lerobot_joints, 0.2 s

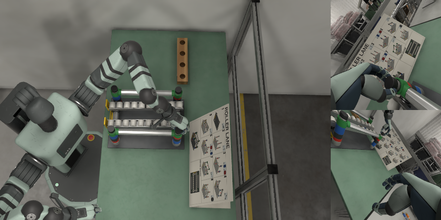R joints 155 63 69 125 67 -32 -60, 380 -198 237, -1 -1 -100, 70 71 -1, 46, tips 12 10 104, 20 68 105, 6 68 105, -8 34 56. L joints 152 48 49 108 70 -6 -27, 505 295 202, 0 0 -100, -98 -18 0, 23, tips 13 -21 104, 21 -57 106, 5 -56 105, -8 -36 47. Torso joints 655. Base. Camera 686 -168 1656, -18 33 -93, 86 52 2
{"right_j1.pos": 154.9, "right_j2.pos": 63.3, "right_j3.pos": 69.1, "right_j4.pos": 125.0, "right_j5.pos": 66.5, "right_j6.pos": -31.8, "right_j7.pos": -59.7, "right_grip.pos": 57, "right_thumb_x.pos": 12.3, "right_thumb_y.pos": 10.1, "right_thumb_z.pos": 104.3, "right_index_x.pos": 20.2, "right_index_y.pos": 68.4, "right_index_z.pos": 105.2, "right_middle_x.pos": 5.6, "right_middle_y.pos": 68.2, "right_middle_z.pos": 105.3, "right_ring_x.pos": -8.3, "right_ring_y.pos": 33.6, "right_ring_z.pos": 55.5, "left_j1.pos": 152.1, "left_j2.pos": 48.5, "left_j3.pos": 48.9, "left_j4.pos": 108.4, "left_j5.pos": 69.9, "left_j6.pos": -5.8, "left_j7.pos": -26.6, "left_grip.pos": 29, "left_thumb_x.pos": 13.1, "left_thumb_y.pos": -20.6, "left_thumb_z.pos": 104.4, "left_index_x.pos": 20.7, "left_index_y.pos": -57.3, "left_index_z.pos": 105.7, "left_middle_x.pos": 5.4, "left_middle_y.pos": -55.8, "left_middle_z.pos": 105.3, "left_ring_x.pos": -8.3, "left_ring_y.pos": -35.9, "left_ring_z.pos": 46.8, "t1.pos": 655.3, "forward.pos": 0.0, "left.pos": 0.0, "turn_left.pos": 0.0}

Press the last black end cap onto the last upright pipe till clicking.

{"right_j1.pos": 154.9, "right_j2.pos": 63.3, "right_j3.pos": 69.1, "right_j4.pos": 125.0, "right_j5.pos": 66.5, "right_j6.pos": -31.8, "right_j7.pos": -59.7, "right_grip.pos": 57, "right_thumb_x.pos": 12.4, "right_thumb_y.pos": 10.2, "right_thumb_z.pos": 104.3, "right_index_x.pos": 20.2, "right_index_y.pos": 68.5, "right_index_z.pos": 105.2, "right_middle_x.pos": 5.6, "right_middle_y.pos": 68.4, "right_middle_z.pos": 105.3, "right_ring_x.pos": -8.3, "right_ring_y.pos": 33.6, "right_ring_z.pos": 55.6, "left_j1.pos": 151.7, "left_j2.pos": 48.7, "left_j3.pos": 48.8, "left_j4.pos": 109.0, "left_j5.pos": 69.5, "left_j6.pos": -5.2, "left_j7.pos": -26.2, "left_grip.pos": 10, "left_thumb_x.pos": 15.5, "left_thumb_y.pos": -34.8, "left_thumb_z.pos": 100.5, "left_index_x.pos": 18.9, "left_index_y.pos": -47.7, "left_index_z.pos": 103.1, "left_middle_x.pos": 5.3, "left_middle_y.pos": -50.7, "left_middle_z.pos": 103.4, "left_ring_x.pos": -8.2, "left_ring_y.pos": -35.2, "left_ring_z.pos": 47.4, "t1.pos": 655.3, "forward.pos": 0.0, "left.pos": 0.3, "turn_left.pos": 0.0}
